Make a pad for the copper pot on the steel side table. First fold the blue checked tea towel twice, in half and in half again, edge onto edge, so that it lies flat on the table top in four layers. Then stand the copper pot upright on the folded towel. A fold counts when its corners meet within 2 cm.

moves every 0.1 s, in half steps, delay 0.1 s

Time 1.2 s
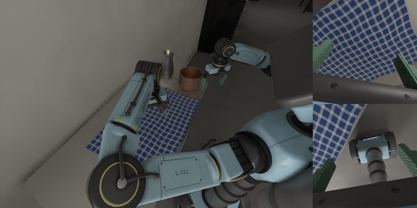C547 R573630402500600500595500531110e645598404 L491620338500600500405500469110e478576265

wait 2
R500502500e501498502 L500502500e498498501
Re503494501 Le496494500
Re505490502 Le494492500
Re505488502 Le492490501
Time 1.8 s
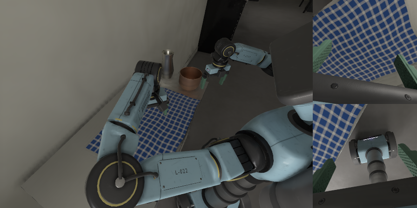C547 R573630402500600500595500531110e645597404 L491620338500600500405500469110e478574265

Re505486502 Le491488499
Re505484502 Le491486499
Re505484502 Le492484501
Re504482500 Le494482500
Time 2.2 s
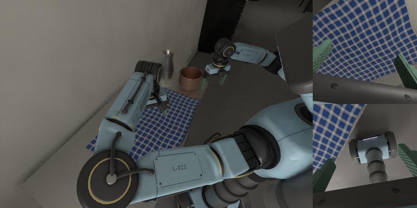C547 R573630402500600500595500531110e646593405 L491620338500600500405500469110e476571266

Re504482500 Le494480500
R500500500e504484500 Le496480500
R500498500e503488501 L500498500e497482499
Re502492499 Le498488501
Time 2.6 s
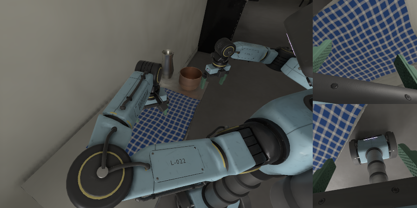C547 R573630402500600500595500531110e647590405 L491620338500600500405500469110e475567265

R500498500
hold
hold
hold
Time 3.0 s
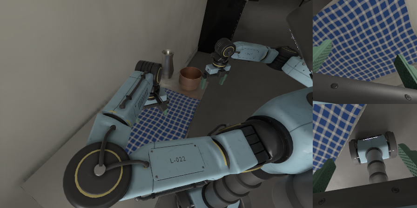C547 R573630402500600500595500531110e647590405 L491620338500600500405500469110e475567265

R499502503500502500496 L497504499500502500496
R498506507500506500491e503490501 L494512496500504500491
R498512511500510500500 L488524492500508500500e506494487
R499516515500514500496 L483534487500510500496
R499522520500516500500 L477542483500512500500
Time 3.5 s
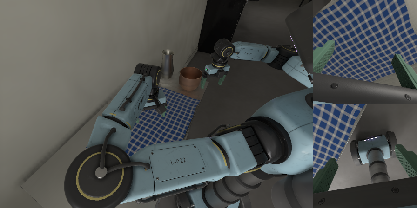C547 R573632404500600500597500525097e647588405 L489623337500600500404500473097e476565263

R502530523500520500496 L475550477500516500496
R499530526500522500500 L477552472500518500500
R497530527500522500496 L483552470500518500496
R496532525500520500500 L486552469500518500500
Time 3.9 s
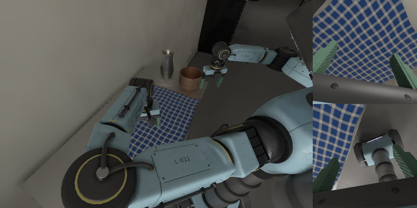C547 R573638409500600500599500510089e647592405 L485634332500600500401500485089e478562259

R494534525500520500495 L488552468501518502495
R492534524500520500500 L491554469501518502500
R492534524500520500496 L495554468500518500496
R494536524503520501500 L494552466500518500500
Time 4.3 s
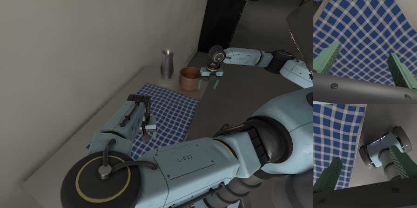C547 R572646415500600499600500495080e645595404 L482646325500600500400500499080e480560257

R496536523503518501496 L496548465500518500496
R496536523500516500500 L500544466500518500500
R494536524500516500495 L505542466500518500495
R493540522500518500500 L507542466500518500500
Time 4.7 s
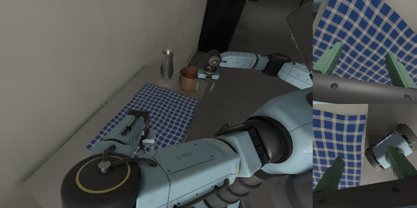C547 R571653420500600500598500482071e643599403 L482657318500600500401500513071e481559256

R492540520500516500496 L511542466500518500496
R493540522500516500500 L512542464500518500500
R493542522501516502496 L515540460500518500496
R494544519503514501500 L518536457500516500500
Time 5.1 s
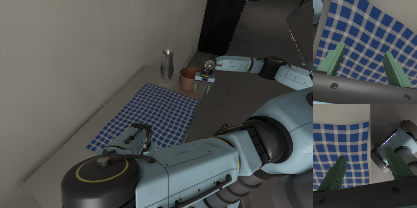C547 R569662424500600499595500469063e640603401 L484666310500600500404500526063e481558257

R494542519502514499495 L521532454500516500495
R494542519500514500500 L523532451498516501500
R494540519500512500496 L525532452500516500496
R495536515500510500500 L523526458500514500500
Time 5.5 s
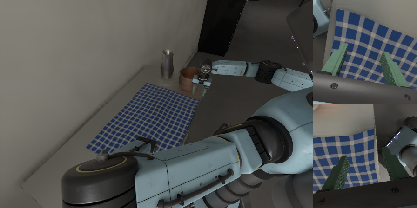C547 R568672429500600500591500459054e635607399 L489673300500600500408500538054e481558257

R495530510501508502496 L518520463500512500496
R496522508 L514514474500508500500
R500514506502504499500 L508508482500504500500
hold
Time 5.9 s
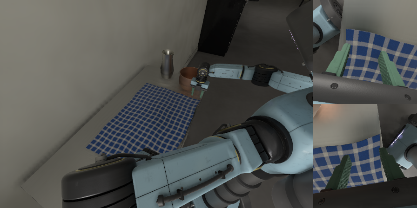C547 R567678431499600500589500455050e632609397 L493677293500600500411500545050e481558256

R500502500500500500500
hold
hold
hold
R501504502 L500504500
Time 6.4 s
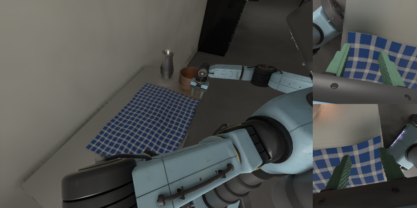C547 R567678431500600500589500455050e632609397 L493677292500600500411500545050e481558256

R501508502 L500510500
R500510500 L500512500
R500510500 L500512500
R503510501 L500510500
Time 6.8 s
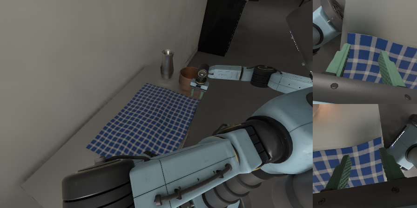C547 R567680431500600500589500455050e632610397 L493680292500600500411500545050e480560256

R503510501 L499510498
R501510502 L501512497
R500510500 L501512497
R499510498 L499512498
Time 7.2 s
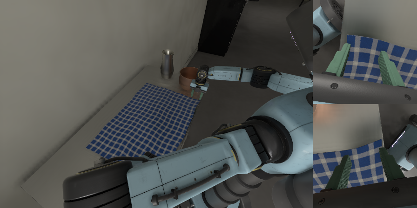C547 R567682431500600500589500455050e631611396 L493682292500600500411500545050e479563256

R501508497 L499512498
R501508497 L502512499
R500510500 L502510499
R500510500 L500510500498500501500
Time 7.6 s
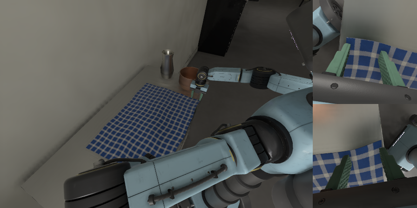C547 R567684431500600500589500455050e631612396 L493685292500600500411500545050e478565257

R500506500 L500508500
hold
hold
R498500501
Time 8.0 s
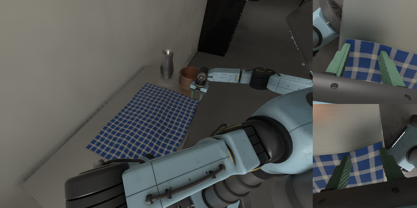C547 R568685431500600500589500455050e631613395 L493686292500600500411500545050e478566257

R498502501 L498502501
R500504500 L498504501
R500506500 L500504500
R500508500 L502504499
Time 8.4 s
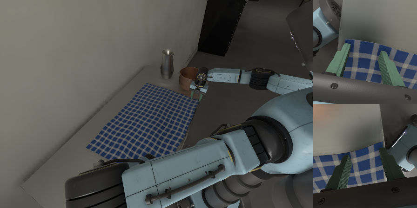C547 R567686431500600500589500455050e630613395 L493686292500600500411500545050e478567257

R500508500 L500504500
R500506500 L500504500
R500506500 L500504500
R500508500 L501506502
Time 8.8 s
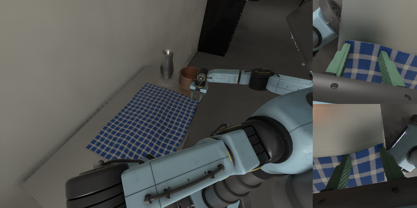C547 R567687431500600500589500454050e630614394 L493687291500600500411500545050e477568258

R500508500 L501506502
R500506500 L500504500
R500506500
L500502500
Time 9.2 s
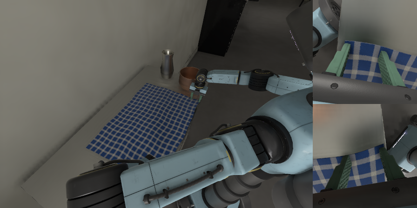C547 R567688431500600500589500455050e629614394 L493688292500600500411500545050e477568258

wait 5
L500504500
hold
R502506499500500500495 L500504500500500500495
hold
R500508500
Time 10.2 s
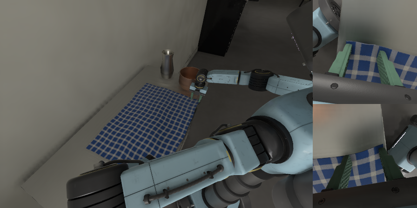C547 R567688431500600500589500455045e630614394 L493688292500600500411500545045e477569258

hold
R500506500500502500495 L498506501500500500495
hold
L498504501
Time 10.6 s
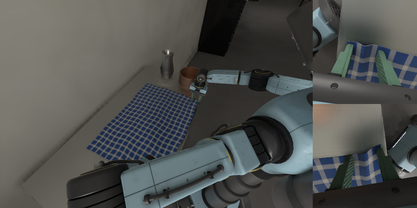C547 R567688431500600500589501454040e629614394 L493688292500600500411500545040e477569258

hold
R502508499
hold
hold
hold
R500506500 L498506501
hold
L498504501
R502508499
hold
hold
hold
R500506500 L498506501
hold
R502508499 L498504501
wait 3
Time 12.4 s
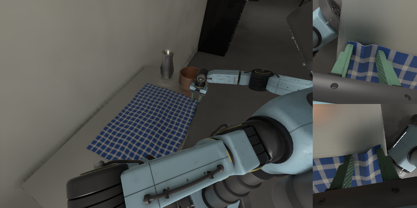C547 R567688431499600500589501454040e630614394 L493688292500600500411500545040e477569258

R500506500 L498506501
hold
R502508499
L498504501
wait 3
R500506500
L498506501
R502508499
hold
L498504501
hold
hold
R500506500
L498506501
R502508499
hold
L498504501
hold
hold
R500506500
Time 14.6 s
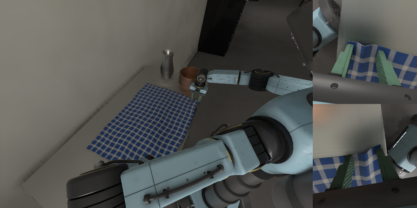C547 R567688431500600500589501454040e629614394 L493688292500600500411500545040e477569258

L498506501
R502508499
hold
L498504501
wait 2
R500506500
R500506500500500500495 L498506501500500500494
R502508499
hold
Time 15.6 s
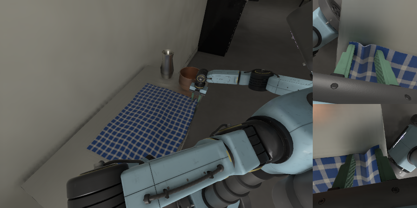C547 R567688431499600501589501454035e630614394 L493688292500600500411500545034e477569258

L500504500
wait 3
R502506499 L498506501
hold
hold
R500508500499500498495 L500504500500500500495
hold
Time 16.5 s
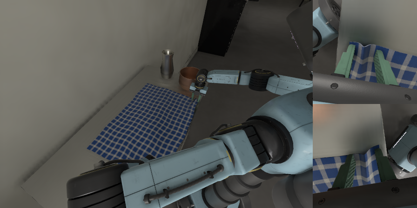C547 R567688431499600500589501454035e629614394 L493688292500600500411500545034e477569258

hold
L498506501
R503506501
L498504501
hold
R502508499
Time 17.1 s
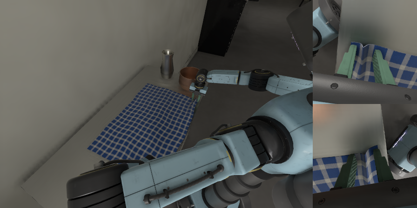C547 R567688431500600500589500454030e629614394 L493688292500600500411500545029e477569258

hold
L498506501
hold
hold
L498504501
hold
hold
R503506501 L498506501
hold
L498504501
R502508499
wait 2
L498506501
R503508501500500500494 L498506501500500500495
hold
L498504501
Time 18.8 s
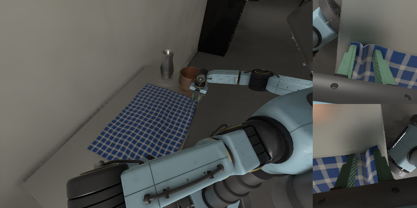C547 R567688431499600501589501454024e629614394 L493688292500600500411500545025e477569258

hold
R500506500500500500495 L500506500500500500495
hold
L500504500
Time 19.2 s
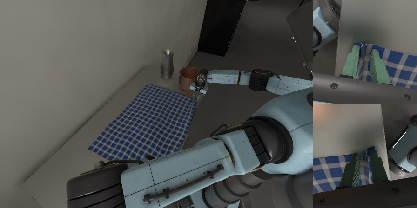C547 R567688431499600500589501454020e630614394 L493688292500600500411500546020e477569258

R502508499
R502508499499500498495 L498504501500500500495
hold
R500506500 L498506501
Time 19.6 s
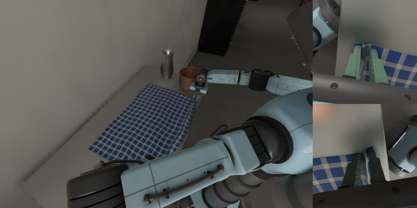C547 R567688431500600500589500454015e629614394 L493688292500600500411500546015e477569258

hold
R500508500500500500495 L500506500498500501495
L498504501
hold
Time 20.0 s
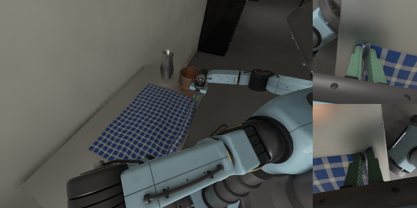C547 R567688431500600501589500455010e629614394 L493688292499600500411500546011e477569258

hold
R502506499500500500497 L500506500500500500497
L500506500500500500497
hold
R502508499 L498504501
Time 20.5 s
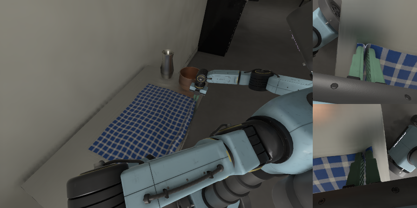C547 R567688431499600501589501455005e630614394 L493688292499600500411500546007e477569258

R503508501497500499495
hold
R500508500500502500500
hold
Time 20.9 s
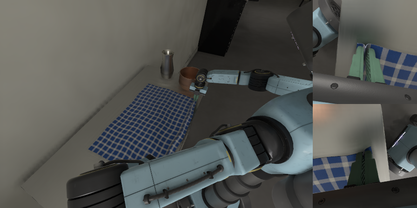C547 R567688431500600500589500454003e629614394 L493688292500600500411500546007e477569258

L498506501
hold
R502506499
L498504501
R501508502
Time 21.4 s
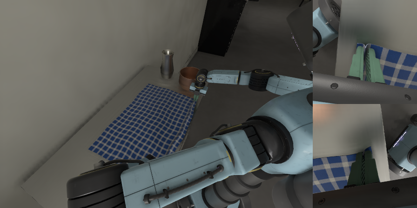C547 R567688431499600500589501454003e630614394 L493688292499600500411500546007e477569258

hold
hold
L498506501
R502506499
hold
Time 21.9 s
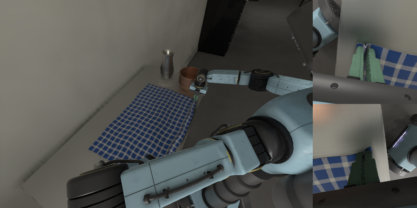C547 R567688431499600500589501454003e629614394 L493688292499600500411500546007e477569258

hold
R501508502 L497504499
hold
hold
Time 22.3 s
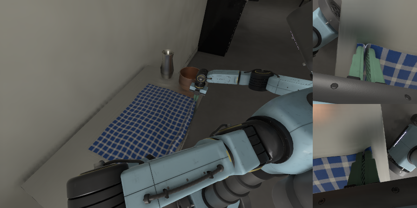C547 R567688431499600500589501454003e629614394 L493688292500600500411500546006e477569258

hold
R502506499 L500506500
hold
hold
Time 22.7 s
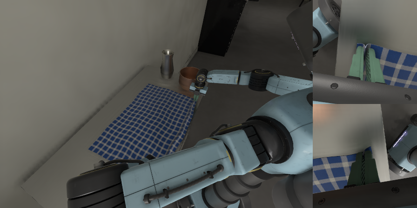C547 R567688431499600500589501454003e630614394 L493688292499600500411500546006e477569258

L498504501
R503508501
hold
hold
L500506500
hold
hold
L498504501
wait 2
R502506499
L500506500
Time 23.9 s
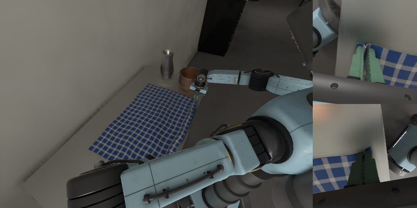C547 R567688431499600500589501454003e630614394 L493688292499600500411500546006e477569258

hold
R501508502
L498504501
hold
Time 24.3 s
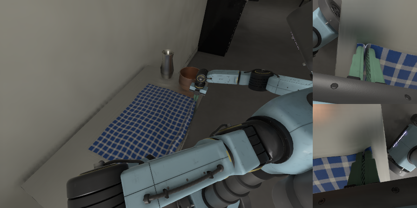C547 R567688431499600500589501454003e629614394 L493688292499600500411500546006e477569258

hold
R502506499
L498506501
hold
hold
